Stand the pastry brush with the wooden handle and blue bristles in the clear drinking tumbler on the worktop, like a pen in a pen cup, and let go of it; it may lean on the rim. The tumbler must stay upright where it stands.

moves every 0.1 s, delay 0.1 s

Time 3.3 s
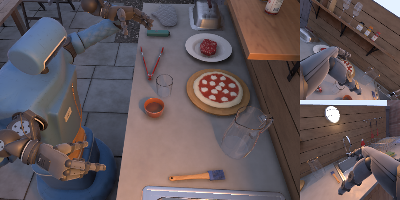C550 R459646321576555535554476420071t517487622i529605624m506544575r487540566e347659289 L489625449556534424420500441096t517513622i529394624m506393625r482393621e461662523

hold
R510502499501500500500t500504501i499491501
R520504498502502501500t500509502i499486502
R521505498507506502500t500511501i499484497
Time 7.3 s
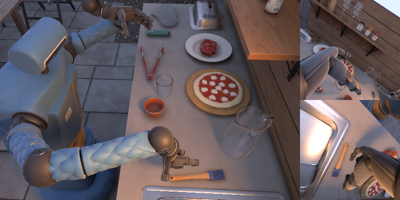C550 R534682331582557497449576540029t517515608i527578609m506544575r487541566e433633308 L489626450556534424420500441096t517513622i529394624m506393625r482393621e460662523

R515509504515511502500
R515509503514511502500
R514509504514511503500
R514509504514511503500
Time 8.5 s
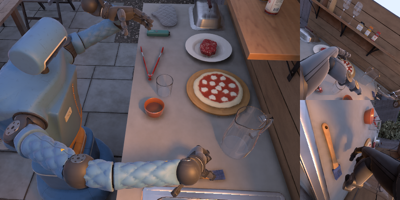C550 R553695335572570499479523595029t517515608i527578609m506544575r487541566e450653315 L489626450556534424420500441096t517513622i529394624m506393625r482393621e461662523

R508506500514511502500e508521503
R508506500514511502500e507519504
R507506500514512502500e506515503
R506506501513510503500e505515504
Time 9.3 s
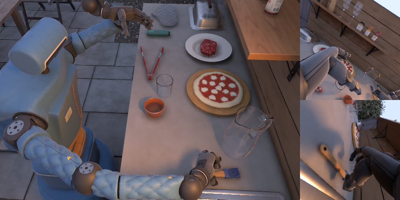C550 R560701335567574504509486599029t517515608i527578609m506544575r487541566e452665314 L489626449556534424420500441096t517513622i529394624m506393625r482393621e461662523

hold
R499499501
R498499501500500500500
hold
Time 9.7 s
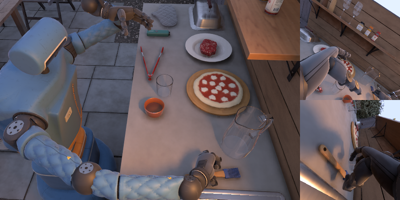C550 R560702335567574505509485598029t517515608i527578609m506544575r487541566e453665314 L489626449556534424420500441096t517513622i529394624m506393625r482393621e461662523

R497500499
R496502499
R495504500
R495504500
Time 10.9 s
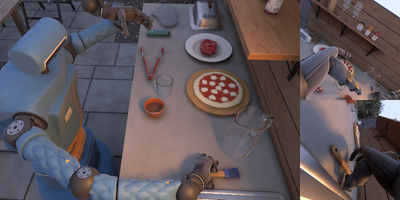C550 R558707334567574505510485598029t517515608i527578609m506544575r487541566e451666311 L489626449556534424420500441096t517513622i529394624m506393625r482393621e461662523

R498503501
R498504500
R498503500
R498504501
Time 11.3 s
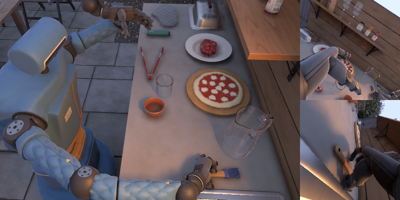C550 R558709334567574505510485598029t517515608i527578609m506544575r487541566e451667311 L489626450556534424420500441096t517513622i529394624m506393625r482393621e460662523

R498506501
R498508501
R499499500500500500500t503499501
hold
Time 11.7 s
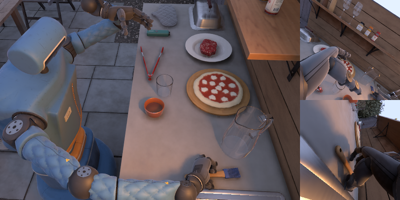C550 R558709334567574504510485598028t515516607i527578609m506544575r487541566e451667311 L489626450556534424420500441096t517513622i529394624m506393625r482393621e460662523

R499499501
Rt502498501
hold
hold
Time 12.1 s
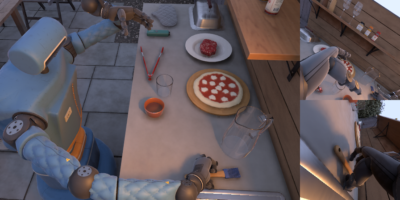C550 R558709334567574504510486598029t517515608i527578609m506544575r487541566e451666311 L489626450556534424420500441096t517513622i529394624m506393625r482393621e460662523

Rt502500500i500499500
R498500500501500501500t501505500i500495500
hold
Rt500505500i499495500
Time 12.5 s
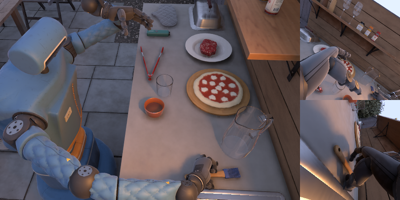C550 R558709334567575505510485598025t517517608i526574609m506544575r487541566e451666312 L489626449556534424420500441096t517513622i529394624m506393625r482393621e460662523

Rt500504500i499495500
Ri499495500
Rt501503500i500495500
R498499501t501503500i500495500
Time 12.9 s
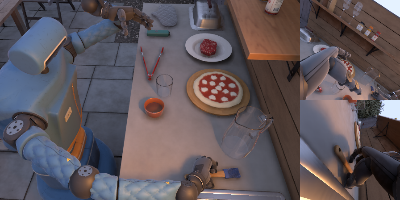C550 R558709334566575505510485598019t516521608i526569609m506544575r487541566e451666312 L489626449556534424420500441096t517513622i529394624m506393625r482393621e460662523

Rt501503500i500495500
Rt501503500i500495500
Rt500503500i499495500
R498501500t500504500i499495500
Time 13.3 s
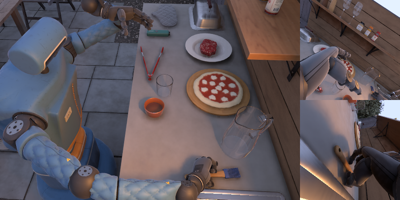C550 R558709334566575505510485598012t517525608i525563609m506544575r487541566e451666312 L489626450556534424420500441096t517513622i529394624m506393625r482393621e460662523

Rt500504500i500495500
R498502500t500504500i499495500
Rt500504500i499495500
Rt500502500i499495500
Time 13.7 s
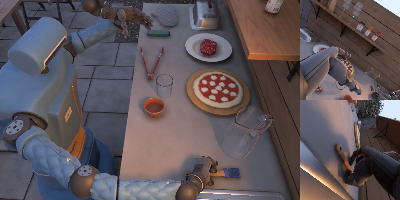C550 R558709335567574505510484598006t517529608i525558609m506544575r487541566e451666311 L489626450556534424420500441096t517513622i529394624m506393625r482393621e460662523

Rt500500499i500499499
Rt501503498i500497498m500500498r500500498
Rm500500497r500500497
Rt501504499i500496499
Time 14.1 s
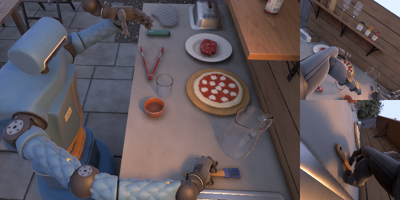C550 R558709335566575505510484598005t517529607i525558608m506544574r487541565e451666312 L489626450556534424420500441096t517513622i529394624m506393625r482393621e460662523

Rm500500497r500500497
Rm500500497r500500497
Rm500500497
Rm500500497r500500497
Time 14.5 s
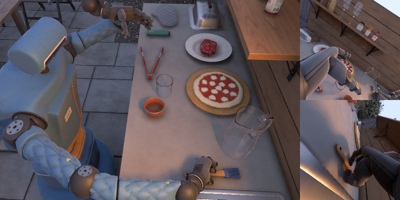C550 R558709335567574505510484598005t517530608i525558609m506544570r487541562e451666312 L489626450556534424420500441096t517513622i529394624m506393625r482393621e460662523

R496502499
R492502499m500500497r500501498
R486502499
R481502500
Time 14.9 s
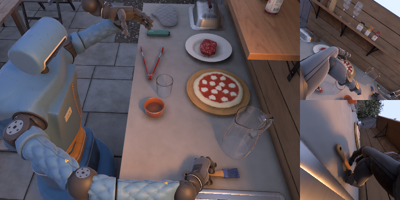C550 R556709334567574505510484598005t517530608i525558609m506544566r487541559e448665308 L489626450556534424420500441096t517513622i529394624m506393625r482393621e460662523

R478502501
R475502501
R475502501
R476502501
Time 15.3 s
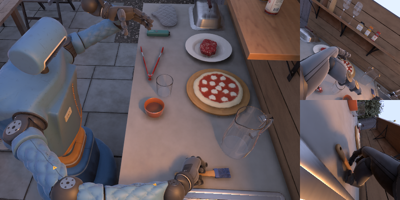C550 R547709335567574505510484598004t517529608i525557609m506544566r487542559e442662302 L489626450556534424419500441096t517513622i529394624m506393625r482393621e460662523

R480502501
R484502501
R490502501
hold
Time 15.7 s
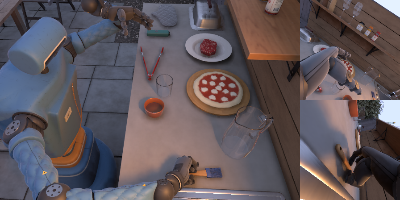C550 R540709335567574505510484598004t517529608i525557609m506544566r487542559e435660296 L489626450556534424420500441096t517513622i529394624m506393625r482393621e460662523

R497502501
hold
Rr500501499
R498501500t500502499i500498499
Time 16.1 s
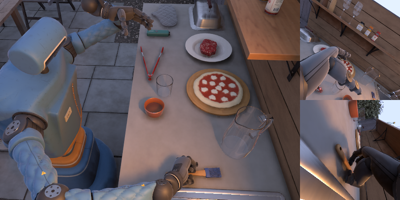C550 R540709335567574505510484598004t517529608i525557609m506544566r487542559e435660296 L489626449556534424420500441096t517513622i529394624m506393625r482393621e460662523

R499500500t500499500i500501500r500499500
R502499500r500499501
R505498500t500498500i500502500
R511496501t500497500i500503500
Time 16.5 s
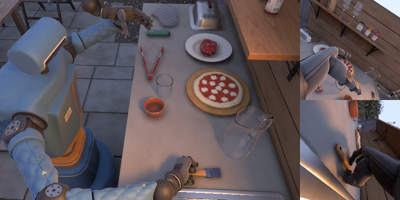C550 R541709335566575505510485598006t517529608i525558609m506544566r487541559e435659296 L489626449556534424420500441096t517513622i529394624m506393625r482393621e460662523

R517496501t500495500i500505500
R521496500t500491501i501511500m500500504r500499503
R523497500t500490501i501515500m500500506r500499505
R522499501499501499500t500491501i501514500m500500506r500499506
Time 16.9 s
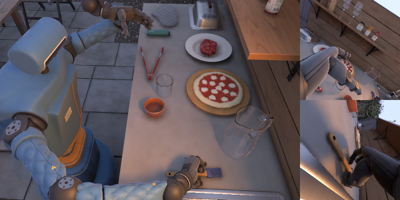C550 R550708335566575505510485598020t517520608i526569609m506544569r487541561e444662304 L489626449556534424420500441096t517513622i529394624m506393625r482393621e460662523

R519500501t501495499m500500505r500500505
R513501500t500498499r500500503
R507502500m500500502
R502502500
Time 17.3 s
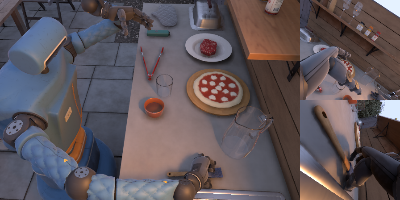C550 R557709335567574504510485598029t517515608i527578609m506544574r487540566e449664310 L489626450556534424420500441096t517513622i529394624m506393625r482393621e460662523

Rt501499500m500500501
hold
hold
Rt501503500i500496500
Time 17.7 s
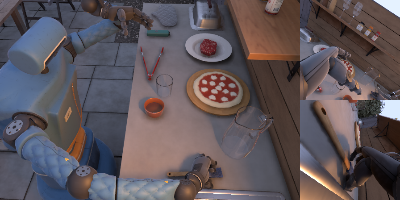C550 R557709335567574504511486598028t516516608i527578609m506544575r487540566e450665311 L489626450556534424420500441096t517513622i529394624m506393625r482393621e460662523

Rt501505500i500495500
hold
Rt501504500i500495500
Ri499495500
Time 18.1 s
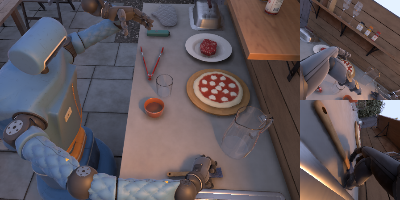C550 R558709334567574504511486598023t516519607i526573609m506544575r487540566e450665311 L489626449556534424420500441096t517513622i529394623m506393625r482393621e460662523

R498501502t501503500
Ri500495500
Rt501501500i500498499
R498502500t501506499i499494498m500500497r500500498
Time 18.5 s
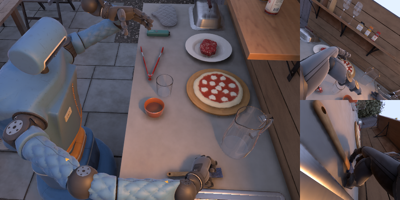C550 R558709335567574504510485598019t516521607i526569609m506544575r487540566e450665311 L489626450556534424420500441096t517513622i529394624m506393625r482393621e460662523

R498503500t502511497i499490495r500500497
Rm500500497
Rt502512497i499488496m500500497r500500497
Rm500500497r500500497
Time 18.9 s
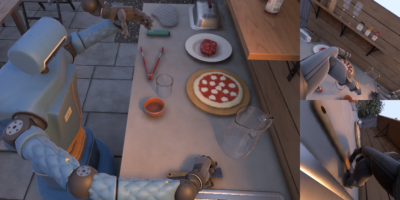C550 R558709335567574504511485598017t516522607i526569608m506544572r487540564e450665311 L489626450556534424420500441096t517513622i529394624m506393625r482393621e460662523

Rm500500497
Rm500500497r500500497
hold
Rm500500497r500501497
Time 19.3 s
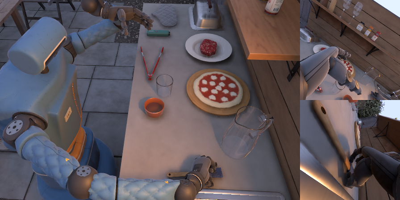C550 R558709335567574504511485598017t516523607i526569608m506544567r487540560e450665311 L489626450556534424420500441096t517513622i529394624m506393625r482393621e460662523

R498501501
R497497501m500500497r500501498
R495491503
R491482505500502499500t502511497m500501498r500501499
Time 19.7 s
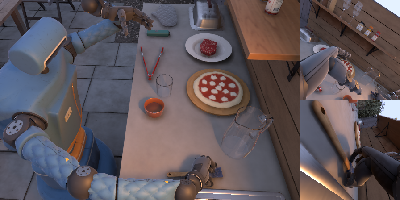C550 R557708335567574504510485598017t516523607i526569609m506544564r487542557e450664310 L489626449556534424420500441096t517513622i529394624m506393625r482393621e460662523

R486473507500503498500t502507498i499491497
R480468510500504497500t502504499i500494498r500501499
R476467513501505496500
R471468514501506496500t501505498i499493497
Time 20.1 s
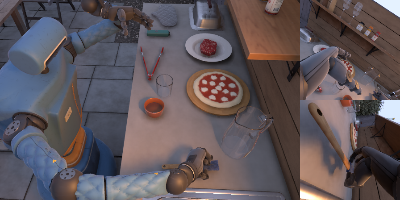C550 R550696339570571500516484597018t517523608i526569609m506545563r486543556e440653303 L489626449556534424420500441096t517513622i529394624m506393625r482393621e460662523

R467469513501506496500
R463470512502505495500
R459473511502505495500t501506498i499492497
R455476510503505495500t501508498i499491497
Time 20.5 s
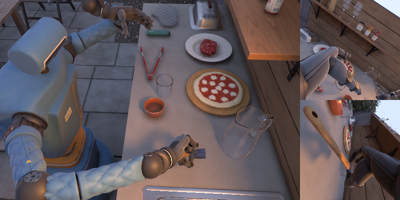C550 R537685344575567496522481596017t516523608i526569609m506545563r486543556e428643298 L489626449556534424419500441096t517513622i529394624m506393625r482393621e460662523

R452477508503505494500t502509497i499489496
R449481506503504494500t502510497i499488495
R448483504503503494500t502511497
R449487502504501494500
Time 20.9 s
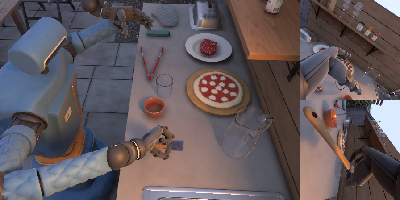C550 R516676347580559493527474593017t516523608i526569609m506545563r486543556e408633293 L489626449556534424419500441096t517513622i529394624m506393625r482393621e460662523

R451489500505499493500
R455492500505498493500t502511496
R460494500504496494500
R468495500504495495500
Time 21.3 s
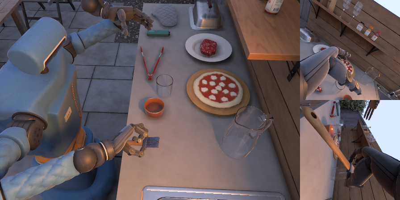C550 R496672347586551499522464591017t516523608i526569609m506545563r486543556e388637287 L489626449556534424419500441096t517513622i529394624m506393625r482393621e460662523

R475495501504494495500
R481496502503493495500
R485496503503493495500
R489496504503493496500
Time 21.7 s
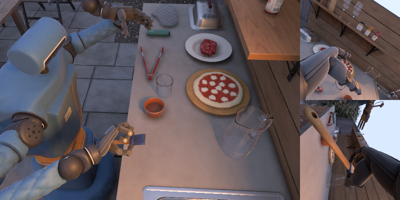C550 R486670348590543510511457590017t516523608i526569609m506545563r486543556e377653280 L489626449556534424419500441096t517513622i529394624m506393625r482393621e460662523

R492496505503493496500t502507498i499491497
R495495507503492496500t502504499i500494498
R497494509503491495500
R500494511503490495500
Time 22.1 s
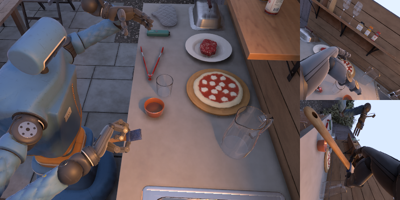C550 R483668351590537523497452588017t517523608i526569609m506545563r486543556e377666278 L489626449556534424420500441096t517513622i529394624m506393625r482393621e460662523

R503492514504489494500
R508489519504488493500
R513487524504486491500
R517486528505485490500e549518504
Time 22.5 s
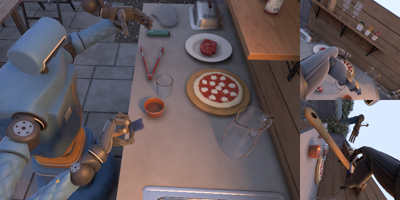C550 R486664359588526540477449583018t517523608i526569609m506545563r486543556e387674277 L489626449556534424420500441096t517513622i529394624m506393625r482393621e460662523

R520485531505485490500
R522483535504485490500
R524483537504485490500
R525482540505486489500
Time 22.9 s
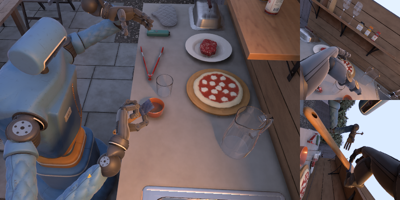C550 R497656376577508563448449569018t517523608i526569609m506545563r486543556e417683283 L489626449556534424420500441096t517513622i529394624m506393625r482393621e461662523

R526483542505487489500
R525483543504487489500
R523484544504487488500
R522485546505488488500
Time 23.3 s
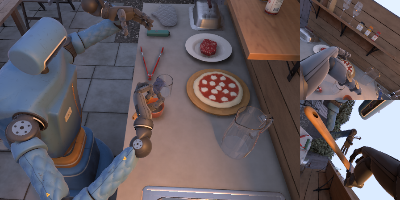C550 R507650392564493576430455555018t517523608i526569609m506545563r486543556e436687295 L489626449556534424420500440096t517513622i529394624m506393625r482393621e461662523

R520486547505490488500
R518487548505490487500
R515489549506490486500
R511492550506491486500
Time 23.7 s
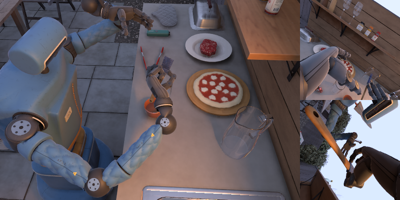C550 R516643416545473585412469536018t517523608i526569609m506545563r486543556e459688326 L489626450556534424420500440096t517513622i529394624m506393625r482393621e460662523

R507494550506492486500
R502497550507493486500t500505498i500493497
R497501547507494486500t500504499i500494498
R493503539506496488500t500504498
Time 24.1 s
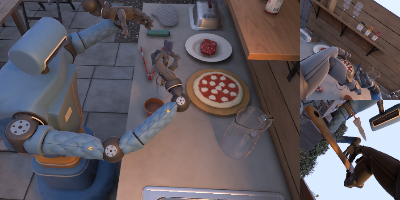C550 R517642438527457586404486523017t516523608i526569609m506545563r486543556e466684354 L489626450556534424420500441096t517513622i529394624m506393625r482393621e460662523

R492503528504497491500e500488535
R495501513e500490519
R498499502501500499500t501504499e499496507
hold
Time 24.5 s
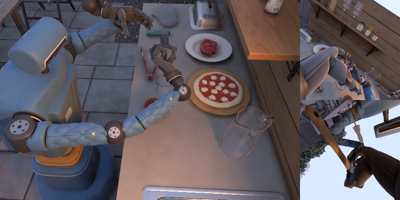C550 R516643446520452585402493519017t516523607i526569609m506545563r486543556e466681363 L489626450556534424420500441096t517513622i529394624m506393625r482393621e461662523

hold
hold
hold
R497498498
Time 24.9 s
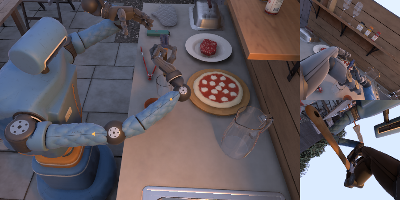C550 R516643446520451585402493520018t516523608i526569609m506545563r486543556e466681363 L489626450556534424420500441096t517513622i529394624m506393625r482393621e460662523

R496497497
hold
hold
hold
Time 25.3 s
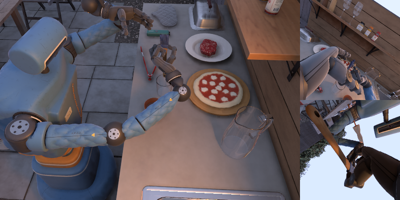C550 R515643445521451585402493520018t516523608i526569609m506545563r486543556e466681362 L489626450556534424420500441096t517513622i529394624m506393625r482393621e460662523

R497506501498500500500
R497515502497500500500e499502499
R497524502496501500500e500505496
R497530502495501500500
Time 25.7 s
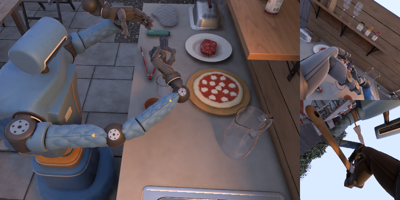C550 R515648446521454586402494520018t516523608i526569609m506545563r486543556e466682361 L489626450556534424420500441096t517513622i529394624m506393625r482393621e460662523

R496532504494500500500
R497530505494500499500
R498524504495500499500
R498518503496500500500
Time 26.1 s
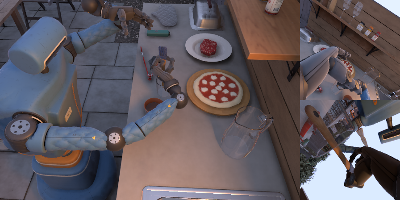C550 R515662449521461590402496521018t516523608i526569609m506545563r486543556e465686359 L489626450556534424420500441096t517513622i529394624m506393625r482393621e460662523

R498512503
R498509502498500500500
R498505501
R498502500
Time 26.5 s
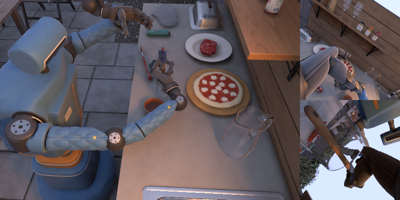C550 R515668450521465591402496521018t516523608i526569609m506545563r486543556e465688360 L489626450556534424420500441096t517513622i529394624m506393625r482393621e460662523

hold
hold
R498499498
hold
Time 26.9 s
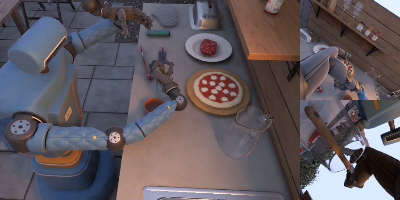C550 R515668450521465591402496521018t516523608i526569609m506545563r486543556e465688360 L489626450556534424420500441096t517513622i529394624m506393625r482393621e460662523

Rt501503499i500495498
R498499499t500501500i500498500
Rt500499500i500501500
Rt500498500i500501500
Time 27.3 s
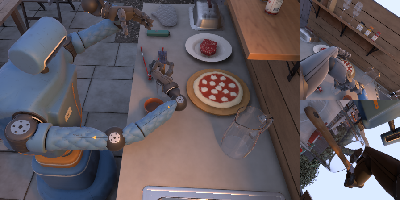C550 R515668450521465591402496521018t516522608i526570610m506545563r486543556e465689360 L489626450556534424420500441096t517513622i529394624m506393625r482393621e460662523

Rt500498500i500502500
Rt500497500i500502500
Rt501494500i501506500m500500502r500499502
Ri501506499m500499506r500499505
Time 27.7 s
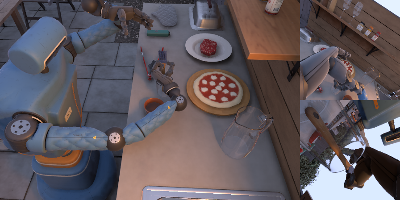C550 R515669450521465591402496521022t516519608i526572610m506545563r486543556e465689360 L489626450556534424420500441096t517513622i529394623m506393625r482393621e460662523

Rm500498507r500497506
Rm500499507r500498506
Rm500500506r500499505
R498498500r500500504
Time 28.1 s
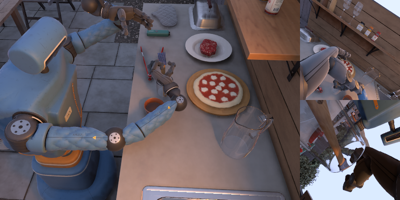C550 R515668450521465591402496521029t517515608i527578609m506543571r487540563e465689360 L489626450556534424420500441096t517513622i529394624m506393625r482393621e460662523

hold
R497498500m500500501r500500502
hold
R497499496
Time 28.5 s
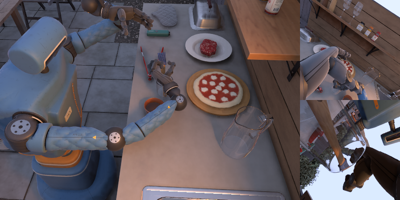C550 R515668451521465591402496521029t517515608i527578609m506543574r487540567e465689360 L489626450556534424420500441096t517513622i529394624m506393625r482393621e460662523

R495499492
R493496485
R492491478
R492484472
